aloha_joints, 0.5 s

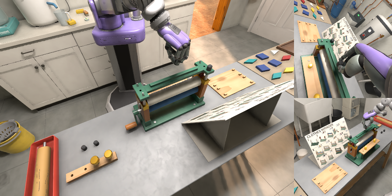R joints -26 103 64 22 -73 -37, 564 341 293, 0 0 -100, 46 89 0, 7, tips 15 36 121, 24 63 123, 6 54 122, -8 29 64, -17 31 57. Torso joints 654. Base. Camera 991 240 586, -65 -4 -76, 2 100 -7
[-0.459, 1.795, 0.064, 0.380, -1.272, -0.653, 0.08, 0.015, 0.036, 0.121, 0.024, 0.063, 0.123, 0.006, 0.054, 0.122, -0.008, 0.029, 0.064, -0.017, 0.031, 0.057, 0.654, 0.000, 0.000, 0.000]

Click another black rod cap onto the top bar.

[-0.644, 1.783, 0.073, 0.336, -1.228, -0.572, 0.00, 0.017, 0.051, 0.115, 0.021, 0.049, 0.119, 0.005, 0.051, 0.120, -0.008, 0.029, 0.063, -0.017, 0.031, 0.058, 0.654, 0.000, 0.000, 0.000]
